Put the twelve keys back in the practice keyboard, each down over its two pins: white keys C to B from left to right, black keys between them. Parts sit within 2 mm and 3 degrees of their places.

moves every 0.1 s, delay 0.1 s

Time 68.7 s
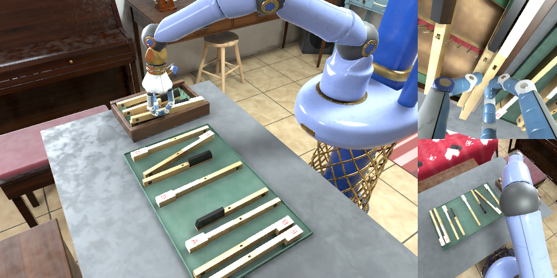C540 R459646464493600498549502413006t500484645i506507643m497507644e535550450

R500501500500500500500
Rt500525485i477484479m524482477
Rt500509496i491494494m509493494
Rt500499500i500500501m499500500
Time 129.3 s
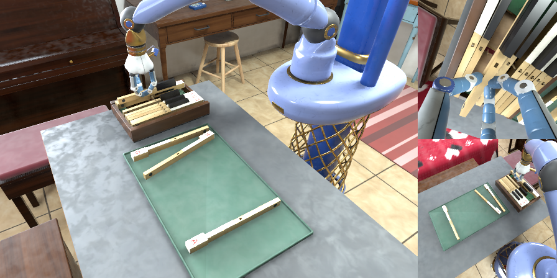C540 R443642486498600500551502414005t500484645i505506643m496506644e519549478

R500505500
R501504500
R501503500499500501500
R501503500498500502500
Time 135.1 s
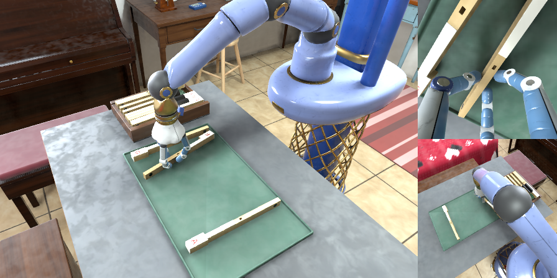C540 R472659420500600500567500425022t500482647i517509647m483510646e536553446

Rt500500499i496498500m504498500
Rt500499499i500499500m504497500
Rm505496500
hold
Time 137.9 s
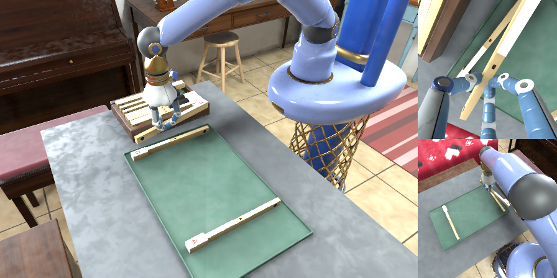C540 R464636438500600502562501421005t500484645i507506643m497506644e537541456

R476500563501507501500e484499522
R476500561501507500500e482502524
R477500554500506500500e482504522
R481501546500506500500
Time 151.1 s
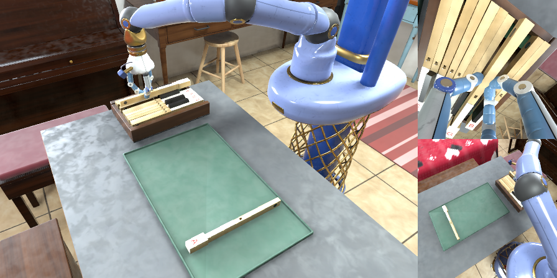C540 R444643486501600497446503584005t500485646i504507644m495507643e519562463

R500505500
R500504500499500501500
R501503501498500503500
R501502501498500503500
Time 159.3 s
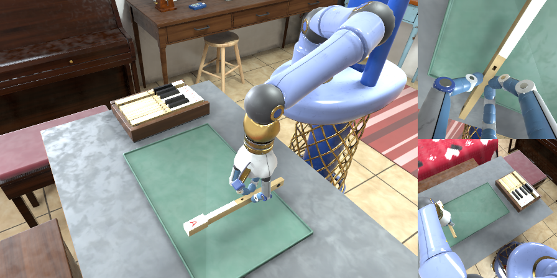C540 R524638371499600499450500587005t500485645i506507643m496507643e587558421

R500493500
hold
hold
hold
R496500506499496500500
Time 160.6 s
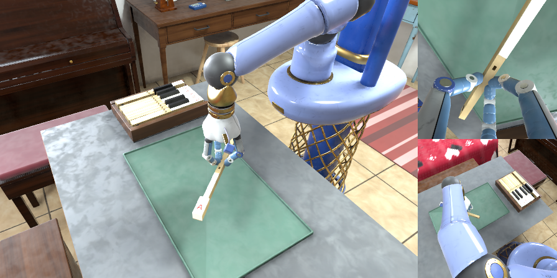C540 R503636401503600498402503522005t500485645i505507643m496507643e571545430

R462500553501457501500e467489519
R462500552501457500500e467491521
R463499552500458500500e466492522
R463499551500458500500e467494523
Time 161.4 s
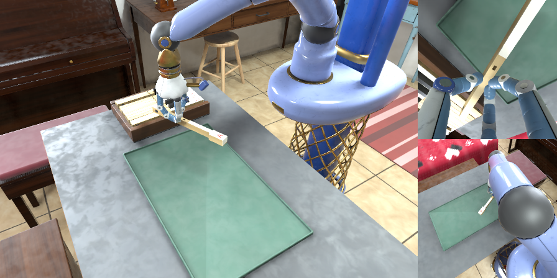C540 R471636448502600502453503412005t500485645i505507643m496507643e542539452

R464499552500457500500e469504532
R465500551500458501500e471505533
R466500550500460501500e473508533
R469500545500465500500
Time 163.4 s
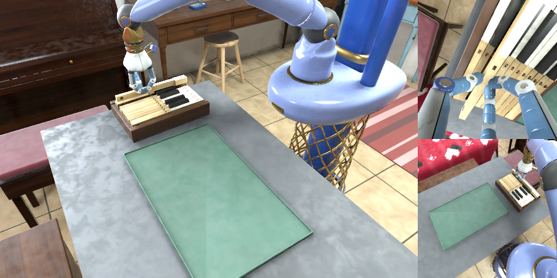C540 R442641490501600502551501414005t500485645i505507642m496507643e518551480

R500505500
R500505500
R500504500499500501500
R501504500499500502500
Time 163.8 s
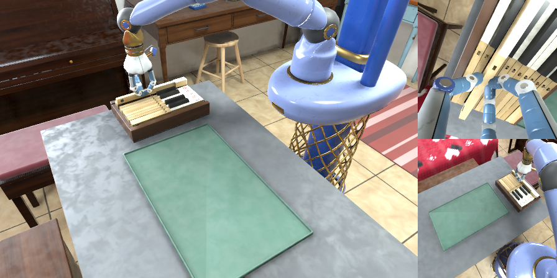C540 R442644490500600502551501414005t500485645i505507642m496507643e517552480

R501503501499500503500
R501503500498500503500
R501503501498501503500
R500503501498500503500
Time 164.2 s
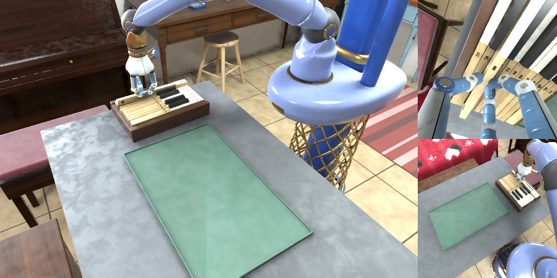C540 R442645490496600499550501414005t500485645i506507643m496507643e518550480

R500503500
hold
R500500499
hold
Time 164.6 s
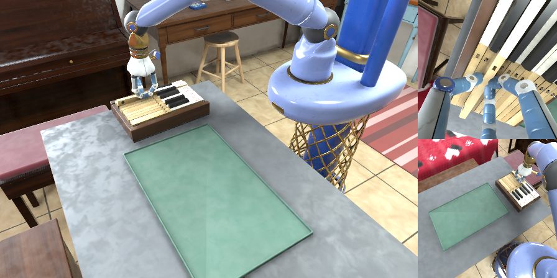C540 R442646490495600498551501414005t500485645i506507643m496507643e519549481

hold
Rt500518490i482487486m518487485
Rt500502499i498499499m502499499
Rt500499500i501500500m499500500
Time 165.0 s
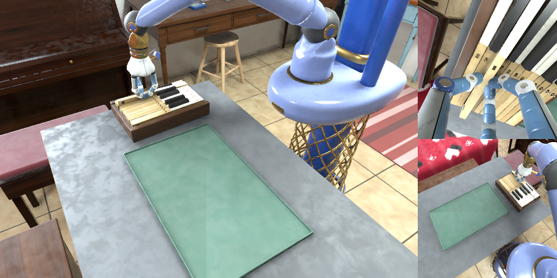C540 R442646490495600498551501414007t500484646i506507643m496507644e519549481

Rt500499500i501501500m499501500
Rt500499499i501501499m499500499
Rt500498499i501501499m499501499
Rt500496500i506502501m492503501
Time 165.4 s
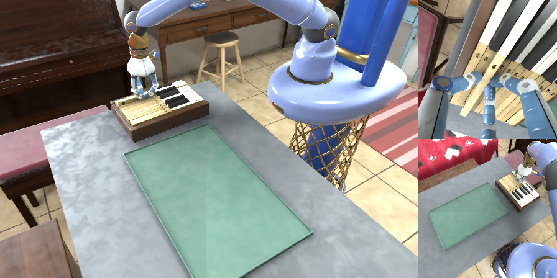C540 R442646490494600498551501414011t500481645i508508643m493509644e519549480

Ri508502503m490503502
Rt500498501i508502503m490502502
Ri506501503m494501502
R500498500t500495500i508503501m492503501
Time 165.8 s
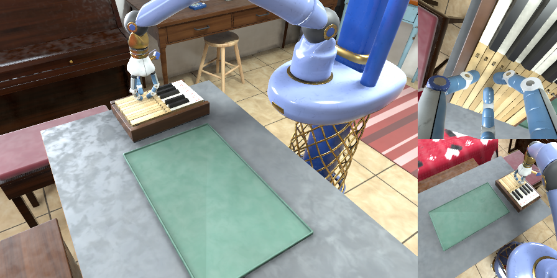C540 R442646490494600498551501414025t500478646i516510646m483511646e519549481

R500493501t500490500i513507501m489505501
R501485501t500488500i513507500m488506500
R503476501500500499500i509505500m492504500e506490498
R506468503i504502500e509486498
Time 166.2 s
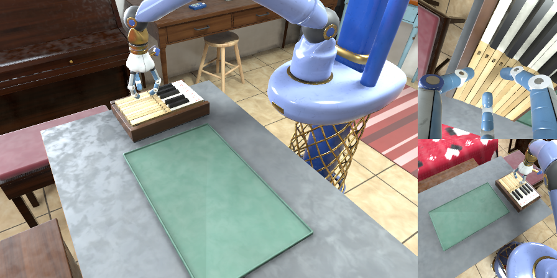C540 R443640490495600498551501414051t500466646i529517646m472517647e520546480

R510462506501500498500
R515462509501500497500
R518464511
R519470511501500498500
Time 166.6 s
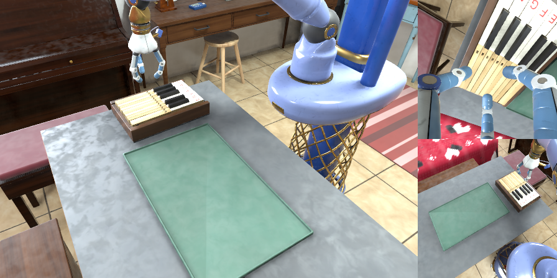C540 R449624494497600499551501414053t500465646i530517646m470517647e527536481

R517476510501500497500
R513484508
R508490506
R505494503501500499500
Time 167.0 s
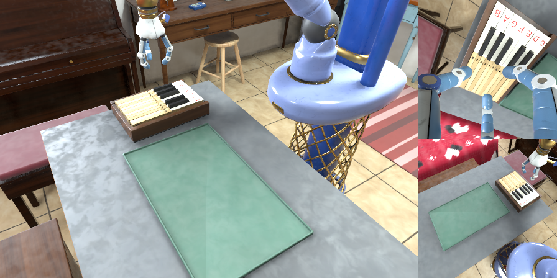C540 R455616497499600500551500414053t500465646i530517646m470517647e532531483

R502498501
hold
hold
hold
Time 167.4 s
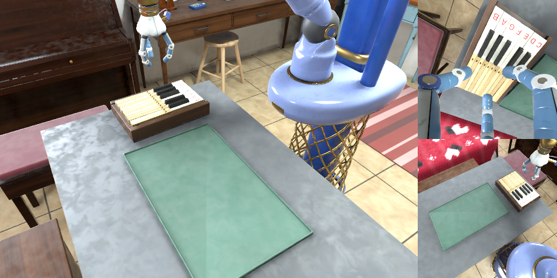C540 R455615497500600500551500414053t500465646i530517646m470517647e532530483

hold
hold
hold
hold
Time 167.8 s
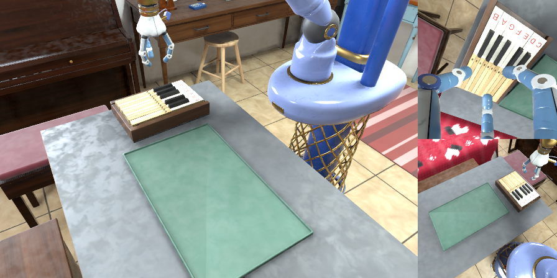C540 R455615497500600500551500414053t500465646i530517646m470517647e532530483

hold
hold
hold
hold
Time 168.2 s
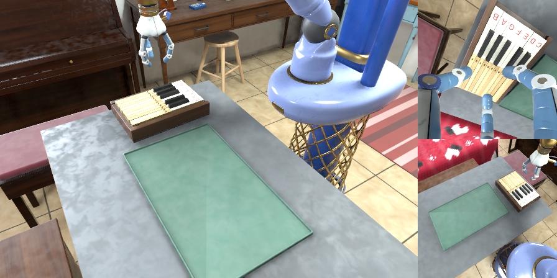C540 R455615497500600500551500414053t500465646i530517646m470517647e532530483

done
